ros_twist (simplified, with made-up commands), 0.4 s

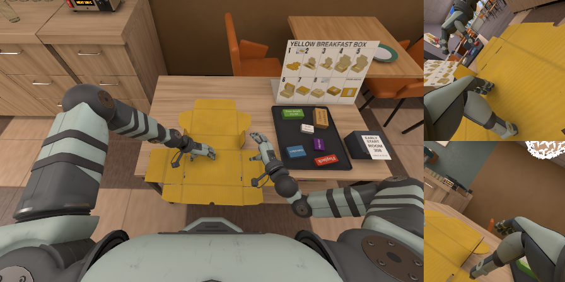R 445 -162 851, 58 38 -72, 79 -3 62, 81, tips 13 -11 103, 18 89 104, 3 90 106, -10 90 102. L 439 42 753, 1 -2 -100, -9 100 -2, 81, tips 13 8 102, 18 -89 104, 3 -90 105, -11 -90 102. Base. Head 0 60. Camera 118 -1 1466, 50 0 -87, 0 -100 0

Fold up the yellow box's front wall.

right_twist: {linear: {x: -0.226, y: 0.050, z: -0.022}, angular: {x: -0.26, y: -0.43, z: 0.41}}
right_gripper: {position: 0.081}
right_thumb: {thumb_x: 0.000, thumb_y: 0.000, thumb_z: 0.000}
right_index: {index_x: 0.000, index_y: 0.000, index_z: 0.000}
right_middle: {middle_x: 0.000, middle_y: 0.000, middle_z: 0.000}
right_ring: {ring_x: 0.000, ring_y: 0.000, ring_z: 0.000}
left_twist: {linear: {x: 0.000, y: 0.000, z: 0.000}, angular: {x: 0.00, y: 0.00, z: 0.00}}
left_gripper: {position: 0.071}
left_thumb: {thumb_x: 0.000, thumb_y: 0.000, thumb_z: 0.000}
left_index: {index_x: 0.000, index_y: 0.000, index_z: 0.000}
left_middle: {middle_x: 0.000, middle_y: 0.000, middle_z: 0.000}
left_ring: {ring_x: 0.000, ring_y: 0.000, ring_z: 0.000}
cmd_vel: {linear: {x: 0.000, y: 0.000}, angular: {z: 0.000}}
head: {pan: 0.00, tilt: 0.00}
